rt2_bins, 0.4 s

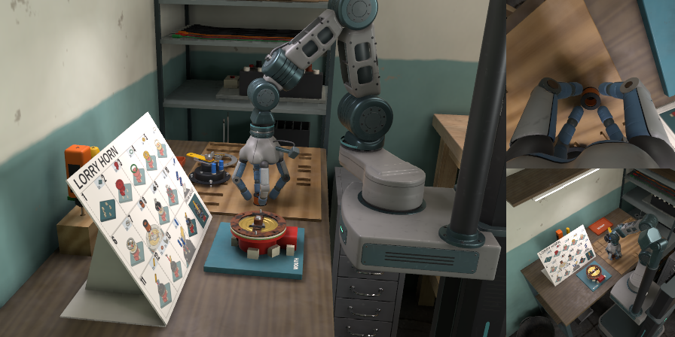R 378 -76 38, 0 0 -100, 97 25 0, 45, tips 0 -32 157, 32 0 157, 0 32 157, -32 0 157. Base. Camera 260 1147 582, 11 -93 -36, -99 -12 2

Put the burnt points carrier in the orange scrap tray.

0 128 128 146 128 128 128 182 128 128 128 128 128 128 128 128 128 128 128 128 128 128 128
